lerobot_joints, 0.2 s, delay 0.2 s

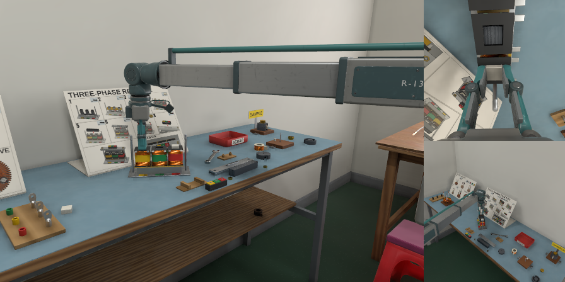R joints -16 89 225 226 0 -89 -39, 924 256 102, 0 0 -100, -82 57 0, 23. Torso joints 655. Base. Camera 43 772 384, 70 -66 -26, -68 -73 1
{"j1.pos": -16.3, "j2.pos": 89.0, "j3.pos": 224.7, "j4.pos": 226.2, "j5.pos": 0.0, "j6.pos": -89.0, "j7.pos": -39.2, "grip.pos": 24, "t1.pos": 655.1, "forward.pos": 0.0, "left.pos": 0.0, "turn_left.pos": 0.0}

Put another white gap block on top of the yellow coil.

{"j1.pos": -16.3, "j2.pos": 89.0, "j3.pos": 224.6, "j4.pos": 226.2, "j5.pos": -0.1, "j6.pos": -88.9, "j7.pos": -39.2, "grip.pos": 40, "t1.pos": 654.9, "forward.pos": -0.2, "left.pos": 0.0, "turn_left.pos": 0.0}
